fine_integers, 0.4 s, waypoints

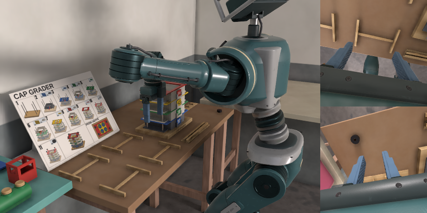R 295 -348 105, 0 0 -100, 0 100 0, 36. L 326 183 162, 0 0 -100, -1 -100 0, 84. Base. Camera -259 1159 584, 47 -82 -32, -87 -49 0
29528,-34792,10480,-44,31403,70,3574,32619,18329,16192,31399,-82,-50,8378,0,0,0

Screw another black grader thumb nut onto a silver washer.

26784,-40013,4238,-4095,31152,55,3574,32622,18326,16155,31408,-83,-51,8378,-1,-1,0
